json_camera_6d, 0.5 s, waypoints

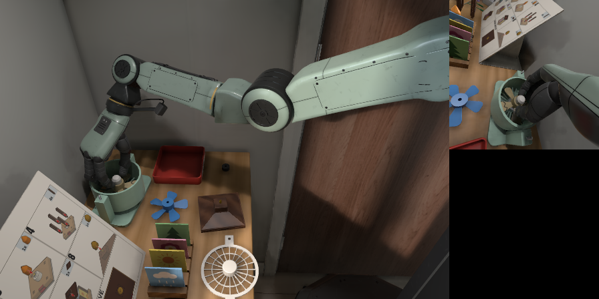R -275 66 833, -1 76 65, -61 51 -61, 26, tips 20 34 148, 31 79 150, 8 79 150, -13 48 79. Base. Camera 1426, 0 -76 -65
{"arm": {"position": [-0.275, 0.066, 0.833], "rotation": [0.794, 0.396, -0.460, -0.607, 0.511, -0.608], "gripper": 0.026, "thumb": [0.020, 0.034, 0.148], "index": [0.031, 0.079, 0.150], "middle": [0.008, 0.079, 0.150], "ring": [-0.013, 0.048, 0.079]}, "base": [0.000, 0.000, 0.000]}

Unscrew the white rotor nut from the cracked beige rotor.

{"arm": {"position": [-0.271, 0.069, 0.828], "rotation": [0.334, 0.613, -0.716, -0.943, 0.213, -0.257], "gripper": 0.026, "thumb": [0.020, 0.034, 0.148], "index": [0.030, 0.079, 0.149], "middle": [0.008, 0.079, 0.150], "ring": [-0.013, 0.048, 0.080]}, "base": [0.000, 0.000, 0.000]}
